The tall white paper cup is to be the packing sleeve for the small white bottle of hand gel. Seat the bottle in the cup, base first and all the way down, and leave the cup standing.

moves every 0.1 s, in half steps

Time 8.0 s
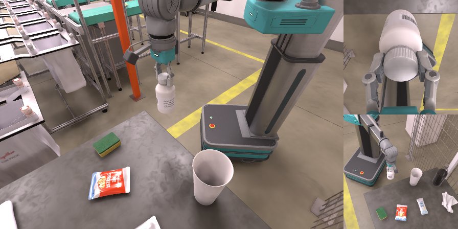C545 R491573350500600500433500574036e507524369

R541500431500478500500
R547500424500478500500
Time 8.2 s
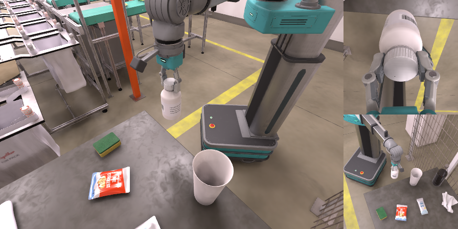C545 R496573342500600501426500568036e511524362

R547500424498478500500
R544500428498478500500
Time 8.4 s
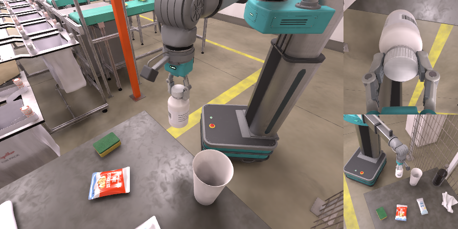C545 R501573334500600500421500562036e515524355

R541500431500478500500
R535500444500482500500
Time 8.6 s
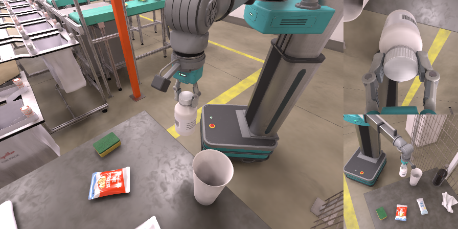C545 R505573327500600500417500555036e519524348

R524500462500488498500
R512500482
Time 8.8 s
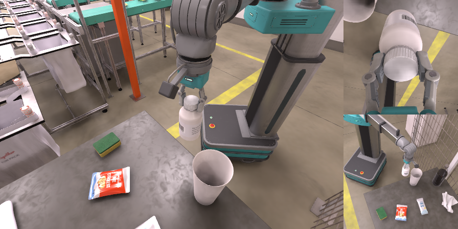C545 R507573323501600501415500552036e521524344

R504500493500498500500
hold
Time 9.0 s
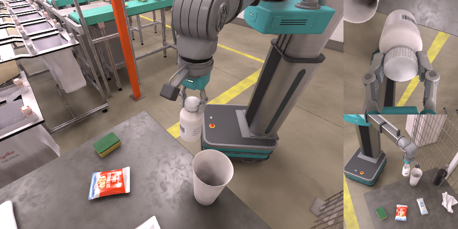C545 R507573323501600501415500552036e521524343

hold
R516498473
R533498442
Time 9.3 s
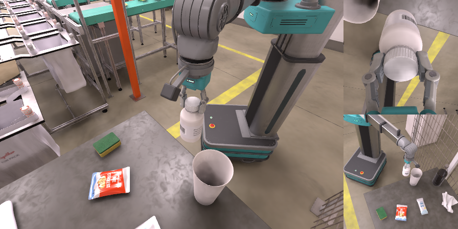C545 R508573321500600500415500552036e522524341

R545500416
R548500412
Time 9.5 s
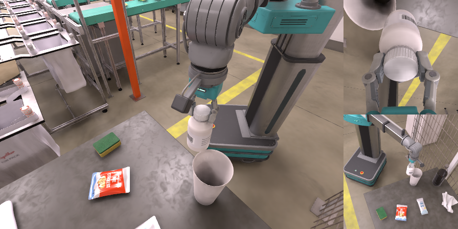C545 R512573315500600501414500552036e526524333

R541500425
R532500446
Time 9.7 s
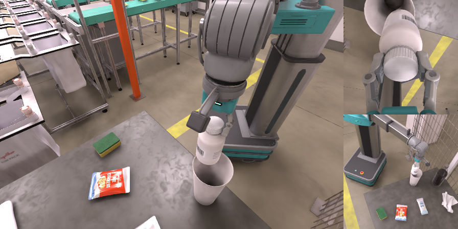C545 R518573303500600501414500552036e530524325

R516500473498500500500
hold
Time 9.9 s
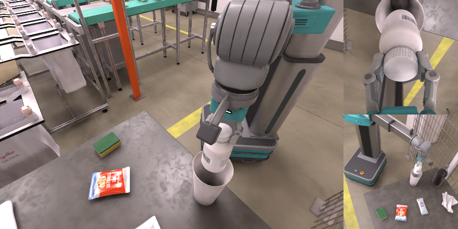C545 R520573300500600500414500552036e532524321

hold
hold
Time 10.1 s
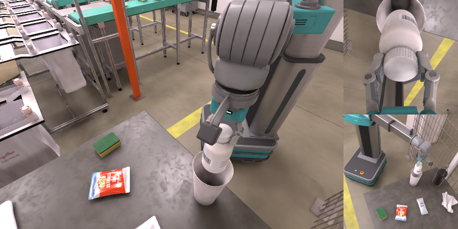C545 R520573300500600500414500552036e532524322

R500498500
R500502500
R500510500e500512500
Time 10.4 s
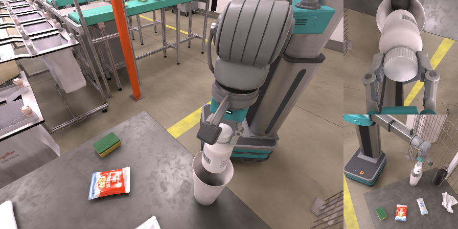C545 R520573300500600500414500552036e532524322

R500522500e500524500
R500532500e500534500
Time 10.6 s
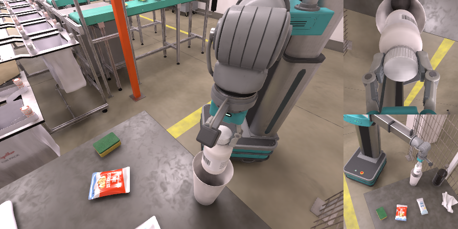C545 R520575300500600500414500552036e532526322

R500542500e500540500
R500552500e500544500
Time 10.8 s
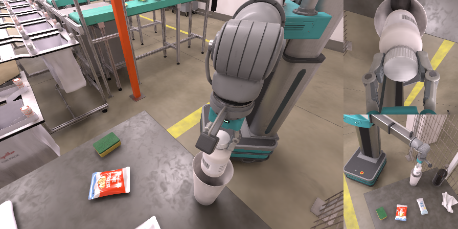C545 R520579300500600500414500552036e532530322

R500558500e500546500
R500554500e500544500
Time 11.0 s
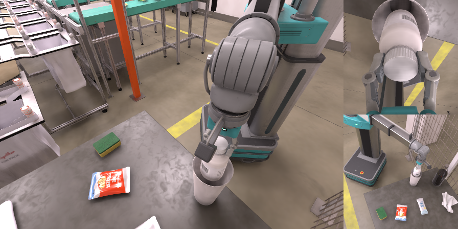C545 R520583300500600500414500552036e532536322

R500556502e500544500
R500554502e500544500
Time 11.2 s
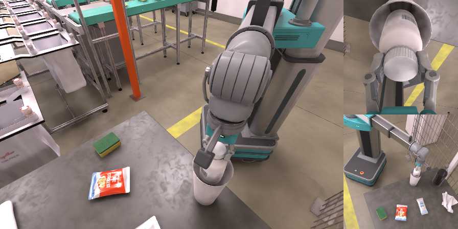C545 R520589300500600500414500552036e532541322

R500556500e500544500
R500556500e500544500
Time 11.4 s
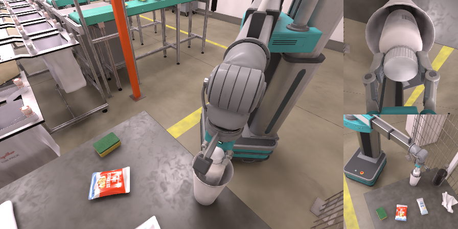C545 R520594300500600500414500552036e532546322

R500556500e500544500
R500556500e500544500
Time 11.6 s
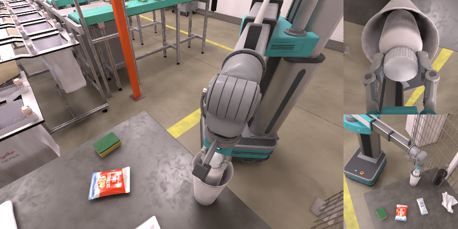C545 R520599300500600500414500552036e532551322

R500556500e500544500
R500556500e500544500
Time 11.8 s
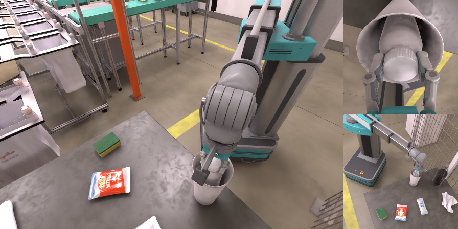C545 R520604300500600500414500552036e531556322

R500556500e500544500
R500554500e500544500
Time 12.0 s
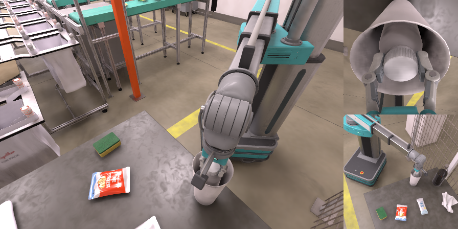C545 R520609300500600500414500552036e531560322

R502556500e500544500
R502554502e500544500
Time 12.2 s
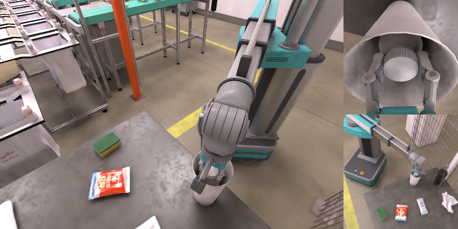C545 R520614300500600500414500552036e532566322

R500552502e500544500
R500544500e498544500
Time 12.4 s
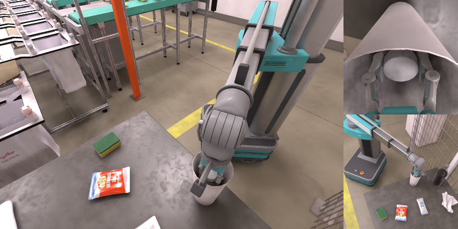C545 R520618300500600500414500552036e532571322

R500532500e498534498
R500514500e500516500
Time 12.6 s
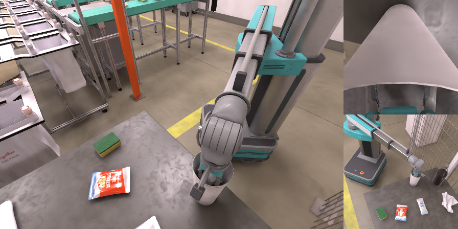C545 R520623300500600500414500552036e532574322

Re498504500
hold
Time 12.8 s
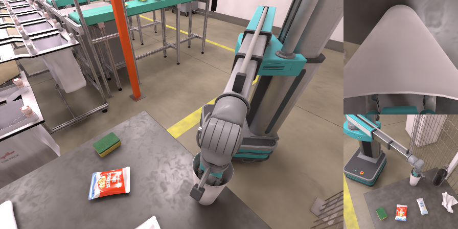C545 R520624300500600500414500552036e532575322

hold
R500500500500500500515
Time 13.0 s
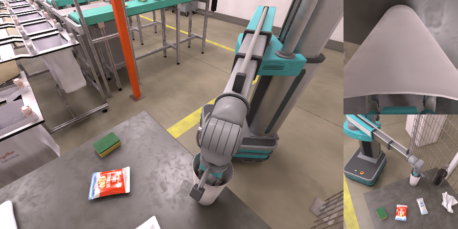C545 R520624300500600500414500552036e532575322

R500502500500500500510
hold
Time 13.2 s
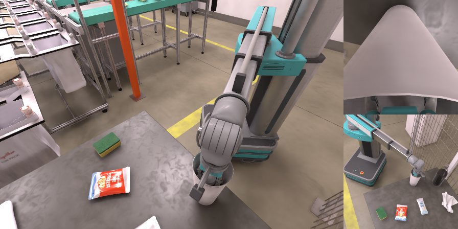C545 R520624300500600500414500552042e531575322

hold
hold
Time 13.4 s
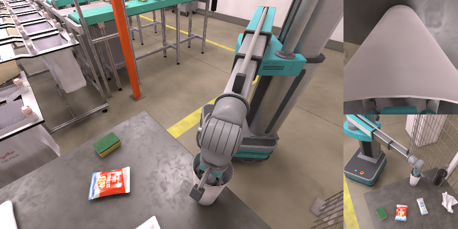C545 R520624300500600500414500552046e532575322

hold
R500496500
R500486500e500488500
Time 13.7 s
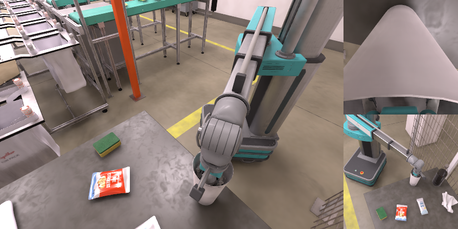C545 R520624300500600500414500552046e532575322

R500474500e500474500
R500460500e500464500
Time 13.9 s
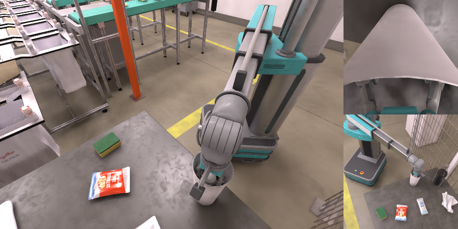C545 R520621300500600500414500552046e532572322

R500450500e500456500
R500440500e500454500
